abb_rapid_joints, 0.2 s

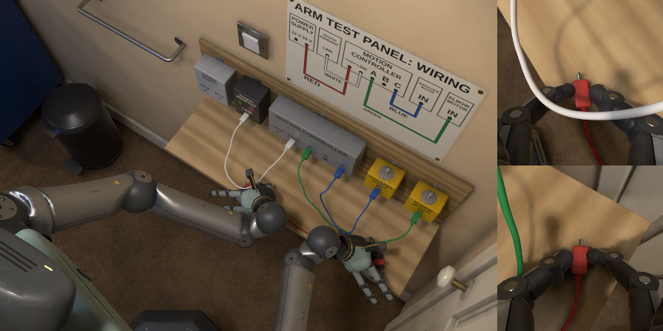R joints 29 15 -50 71 52 -75 124, 668 -271 19, 47 -49 -73, -68 -73 5, 12, tips 0 -16 145, 23 102 130, 0 14 146, -23 102 130. L joints 46 3 -89 60 64 -112 156, 576 119 20, 26 63 -73, 90 -43 -6, 12, tips 0 18 144, 23 -102 130, 0 -12 145, -23 -100 131. Torso joints 821. Base. Camera 227 -324 1395, 26 33 -91, 71 -70 -5
T_ROB_R: MoveAbsJ [29.4,15.1,-49.6,71.3,51.8,-75.0,124.2], vmax, fine, tool0;
T_ROB_R: g_MoveTo 11.6;
T_ROB_R: Set_thumb [0.0,-15.7,144.8];
T_ROB_R: Set_index [23.0,102.2,129.6];
T_ROB_R: Set_middle [0.0,13.7,146.3];
T_ROB_R: Set_ring [-23.0,101.7,129.6];
T_ROB_L: MoveAbsJ [45.9,2.6,-89.1,60.2,63.8,-112.0,156.0], vmax, fine, tool0;
T_ROB_L: g_MoveTo 12.4;
T_ROB_L: Set_thumb [0.0,17.7,144.4];
T_ROB_L: Set_index [23.0,-102.1,129.7];
T_ROB_L: Set_middle [0.0,-12.3,145.5];
T_ROB_L: Set_ring [-23.0,-100.5,131.1];
Set_torso [820.9];
Set_base [0.0,0.0,0.0];

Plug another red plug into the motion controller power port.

T_ROB_R: MoveAbsJ [29.4,14.9,-49.4,71.0,51.6,-74.7,124.3], vmax, fine, tool0;
T_ROB_R: g_MoveTo 0.0;
T_ROB_R: Set_thumb [0.0,12.4,128.7];
T_ROB_R: Set_index [23.0,95.2,135.6];
T_ROB_R: Set_middle [0.0,-26.3,119.3];
T_ROB_R: Set_ring [-23.0,96.1,134.3];
T_ROB_L: MoveAbsJ [45.7,2.5,-88.7,59.8,63.7,-111.6,155.9], vmax, fine, tool0;
T_ROB_L: g_MoveTo 0.0;
T_ROB_L: Set_thumb [0.0,-8.3,130.4];
T_ROB_L: Set_index [23.0,-94.1,135.7];
T_ROB_L: Set_middle [0.0,22.7,122.5];
T_ROB_L: Set_ring [-23.0,-93.5,137.2];
